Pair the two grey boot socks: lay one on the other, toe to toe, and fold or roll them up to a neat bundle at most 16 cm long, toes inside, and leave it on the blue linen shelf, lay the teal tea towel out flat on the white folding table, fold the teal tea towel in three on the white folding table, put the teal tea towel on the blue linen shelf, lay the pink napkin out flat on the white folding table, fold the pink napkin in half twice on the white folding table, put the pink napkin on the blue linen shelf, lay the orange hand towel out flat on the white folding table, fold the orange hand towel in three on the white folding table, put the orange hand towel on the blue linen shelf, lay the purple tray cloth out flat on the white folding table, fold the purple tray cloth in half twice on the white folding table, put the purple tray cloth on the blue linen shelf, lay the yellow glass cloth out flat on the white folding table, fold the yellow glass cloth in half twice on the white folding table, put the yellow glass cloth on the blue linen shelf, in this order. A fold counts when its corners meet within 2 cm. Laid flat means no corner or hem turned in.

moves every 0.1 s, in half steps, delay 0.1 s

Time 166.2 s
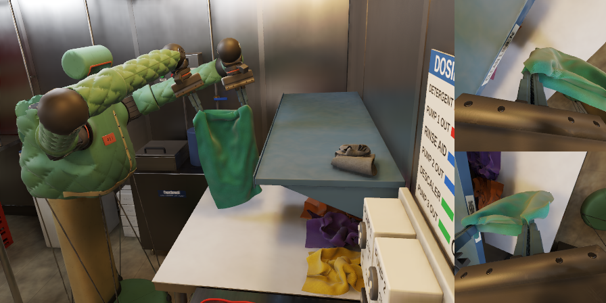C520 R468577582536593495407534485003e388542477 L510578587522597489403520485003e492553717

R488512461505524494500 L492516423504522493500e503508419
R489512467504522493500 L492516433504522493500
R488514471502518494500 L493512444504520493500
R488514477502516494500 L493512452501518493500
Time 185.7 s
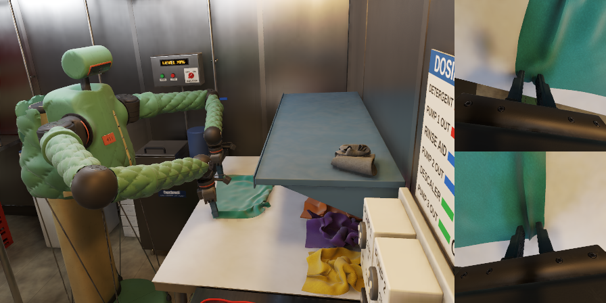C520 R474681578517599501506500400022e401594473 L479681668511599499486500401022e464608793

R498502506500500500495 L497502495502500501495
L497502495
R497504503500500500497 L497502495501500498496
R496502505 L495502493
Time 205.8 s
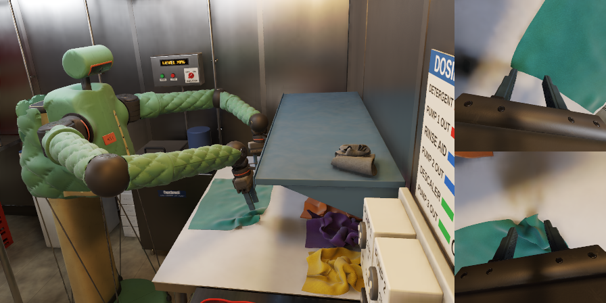C520 R513666561526596492471500404050e409588478 L529667651503598482401500486047e477604777

R500514497 L500510494500500500503e513504479
R500524497 L501518493
R501530496 L501524490501500498495
R504534493 L501530490
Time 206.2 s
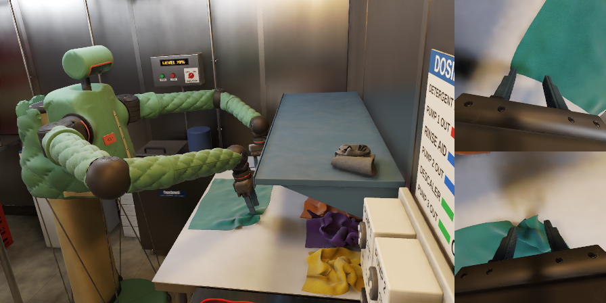C520 R513670561526596492471500404050e409590478 L529671650503598482401500486050e477604776

R504534493 L501530490500500500490
R502532494 L501528490
R501524496 L501524490
R500514497 L499516492
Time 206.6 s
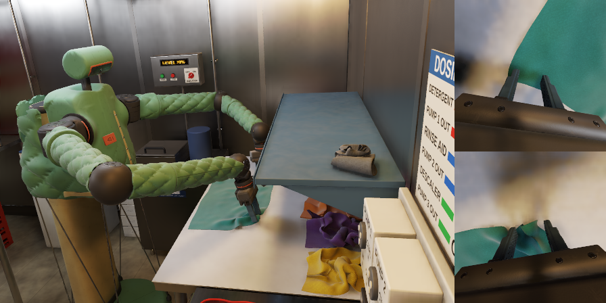C520 R514678560526596492471500404050e410594479 L530678648503598482401500486040e479608773

R498508499 L498508496
hold
hold
hold
hold
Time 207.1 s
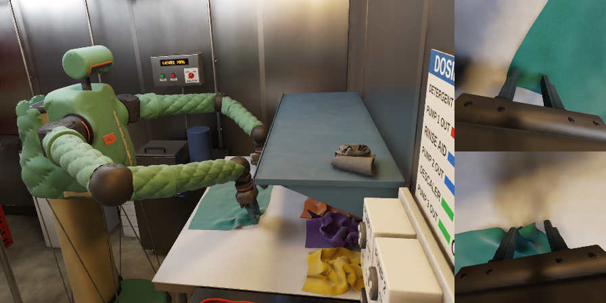C520 R514680559526596492471500404050e410595479 L530680647503598482401500486040e479609772

R498500499 L498498499
R498502499 L498500499
R498502499 L497502497
R498502499 L497502497
R498502499 L498502499
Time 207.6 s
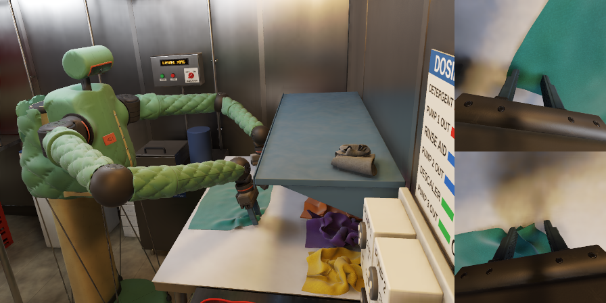C520 R515681559526596492471500404050e410596479 L530681647503598482401500486040e479609772

R498502499 L498502499
R498502499 L497502497
R498502499498502499493 L498502499500500500504
L500498500
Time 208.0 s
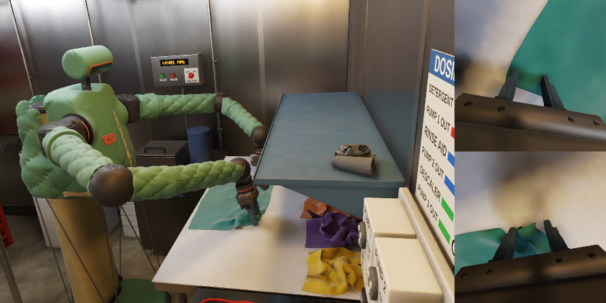C520 R515681559527596492471500404050e410596479 L530681647503598482401500486040e479610772

R498502499500500500486 L502494501500500500508
L503496500
R497502497499500502490 L503498500500500500504
R496502499499500502490 L500496500
